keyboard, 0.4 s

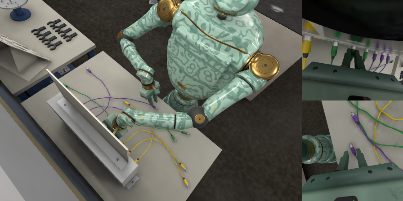R 99 927 511, 29 91 -29, -70 -1 -71, 25. L -143 899 311, -54 84 -4, -67 -40 62, 12. Base. Camera 982, 8 87 49, 100 -9 0

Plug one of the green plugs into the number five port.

L> d7 w8 x12
